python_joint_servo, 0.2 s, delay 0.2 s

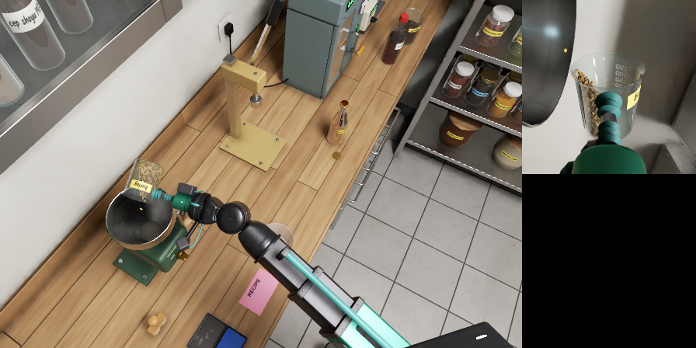R joints -80 104 82 82 60 -26 7, 114 804 437, -22 98 0, -42 -9 90, 0. Torso joints 686. Camera -116 383 1220, 44 26 -86, 51 -86 0
arm.servo_j([-1.399, 1.809, 0.082, 0.082, 1.052, -0.459, 0.120])
arm.gripper.move(0.000)
torso.move(0.686)

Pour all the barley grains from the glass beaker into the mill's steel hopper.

arm.servo_j([-1.412, 1.807, 0.080, 0.080, 1.046, -0.437, -0.033])
